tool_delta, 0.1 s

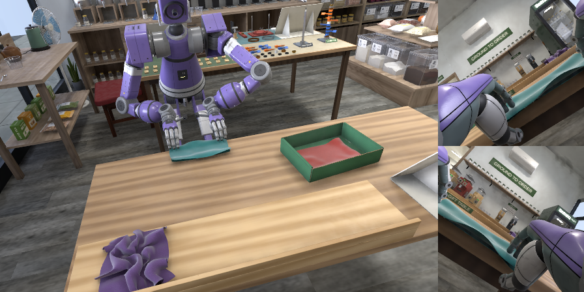R -236 657 967, 15 72 -68, 16 -69 -70, 38, tips 15 20 124, 21 74 125, 4 71 125, -13 75 122. L -52 657 1008, 15 72 -68, -16 69 70, 38, tips 15 -19 124, 21 -74 125, 4 -71 125, -13 -74 122. Base. Camera 658, -4 57 82, 100 7 0

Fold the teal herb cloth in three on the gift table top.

R499501504500500500501t500500500m500502500r500500500 L501499504500500500501t500500500i500499500m500497501 B500500500
